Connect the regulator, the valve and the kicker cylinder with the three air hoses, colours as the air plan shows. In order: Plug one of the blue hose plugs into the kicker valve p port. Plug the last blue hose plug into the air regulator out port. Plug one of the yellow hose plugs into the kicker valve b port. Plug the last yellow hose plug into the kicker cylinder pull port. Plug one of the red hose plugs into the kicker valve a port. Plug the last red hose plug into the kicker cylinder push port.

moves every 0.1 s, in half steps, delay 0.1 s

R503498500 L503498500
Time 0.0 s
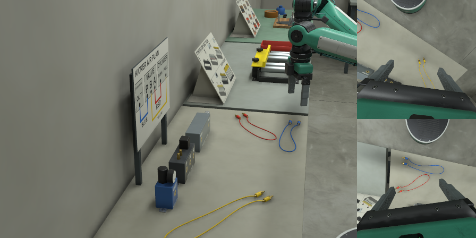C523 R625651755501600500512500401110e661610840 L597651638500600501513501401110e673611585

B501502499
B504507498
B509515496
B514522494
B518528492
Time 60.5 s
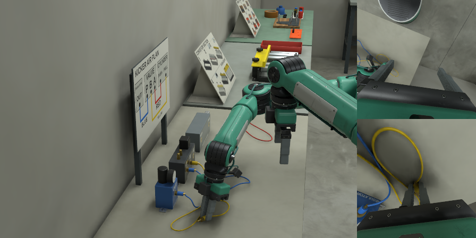C523 R519735588481597483566500425012e571667680 L565651541500600501493501400110e616619467

R501494501
R503474503
R503452503
R501446501
R504456501
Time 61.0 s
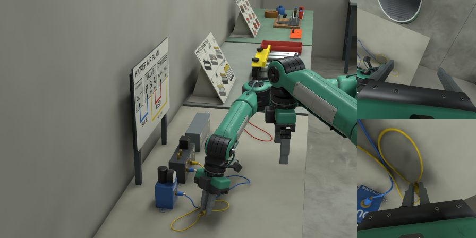C523 R519726589481597483566500425012e571663681 L565651541500600501493501400110e616619467

R503472503
R501490501
hold
hold
R506484517500502500500
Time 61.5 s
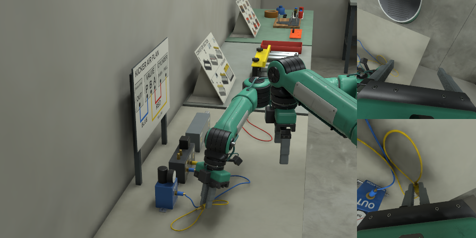C523 R519724588481597483566500425012e571661681 L565651541500600501493501400110e616619467

R510472538500506500500
R514470565499510501500
R518474589500516500500
R522484608499520499500
R524492617499520499500e532484601
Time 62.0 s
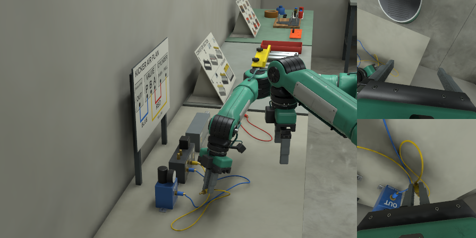C523 R523717608478596485557500418012e575657701 L565651541500600501493501400110e616619467

R524496623501520499500e538486598
R525498622501522499500
R525500622501522499500
R524498623501522499500
R524498623501522499500
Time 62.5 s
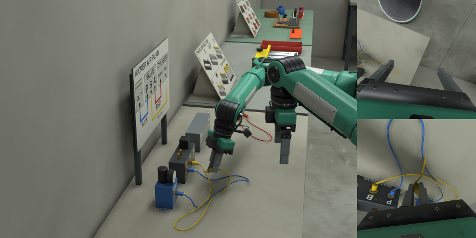C523 R529717642476597490538500408012e588655728 L565651541500600501493501400110e616620467

R525500622500520500500
R525500622500520500500
R525500622501522499500e572498572
R525500622501522499500e573498565
R524500620500522500500e578498558
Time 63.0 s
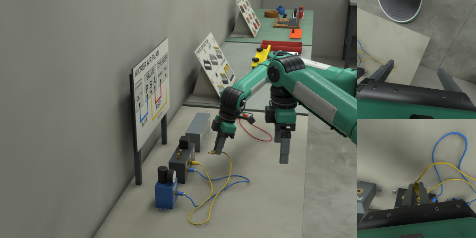C523 R536717679475597495517500401012e608655750 L565651541500600501493501400110e616618467

R525500619500522500500
R524496620501520499500
R525496622501520499500
R526500620500522500500
R525498619500522500500e573498531
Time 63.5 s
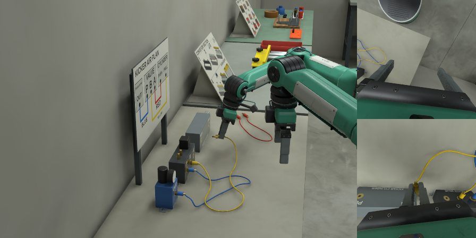C523 R542717713475597500496499400012e631656764 L565651542500600501493501400110e616620467

R524498620501522499500
R524500620501522499500
R521506615500520500500
R508516599500518500500
R496530578501514499500
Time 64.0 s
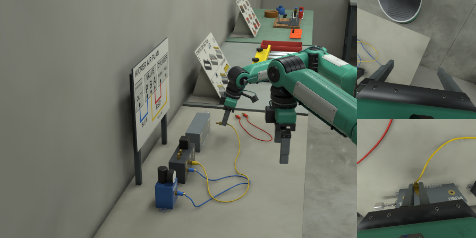C523 R546720744476597505477499403012e647657769 L566651542500600501493501400110e616619467

R486532542
R483528514501502501500
R490514501
hold
hold
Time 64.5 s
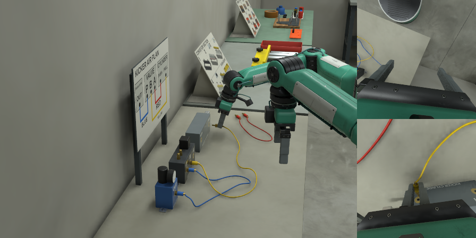C523 R543726747476597506476500403012e645659769 L565651542500600501493501400110e616619467

hold
R501498499
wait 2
R501498496
hold
R501498499
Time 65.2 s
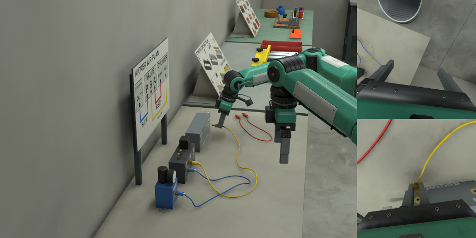C523 R543726747476597506476500403012e645659769 L565651542500600501493501400110e616619467

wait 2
R500498500
R497498503
R494498506
R493496504
R493496504
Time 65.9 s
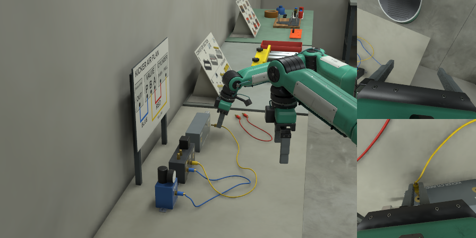C523 R542726748476597506476500403012e644659768 L565651542500600501493501400110e616619467

R493498504
R493498504
R492498503
R493498501
R493498501
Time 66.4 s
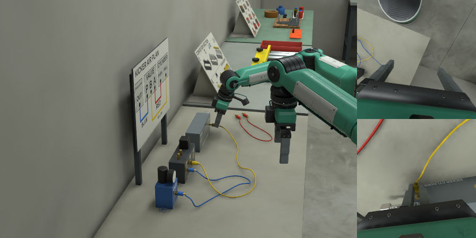C523 R539726749476597506476500403012e642659768 L566651542500600501493501400110e616619467

R490500501
R489500503
R486500503e483494497
R489500503
R484500504
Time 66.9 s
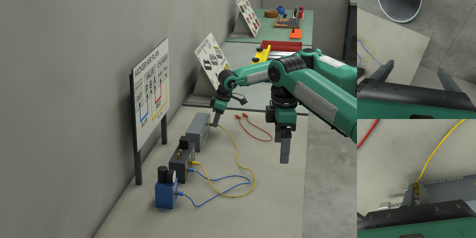C523 R538726750477597505476500403012e640658767 L566651541500600501493501400110e616619467

R482500504
R477500506
R476500507
R476498507
hold
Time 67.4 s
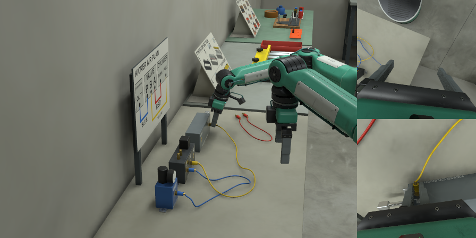C523 R536726750479598505476500403012e637658766 L566651541500600501493501400110e616619467

hold
R492498503
R500498500
R504498499
R506498497
R506498497
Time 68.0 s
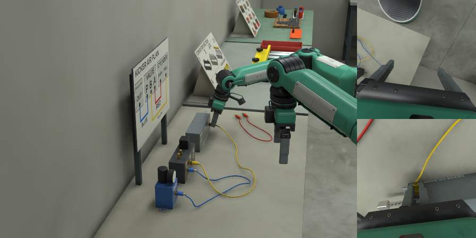C523 R536726750477597506476500403012e639658767 L565651542500600501493501400110e616619467

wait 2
R504496499
R504496499
hold
R504496499
R504496499500500500514
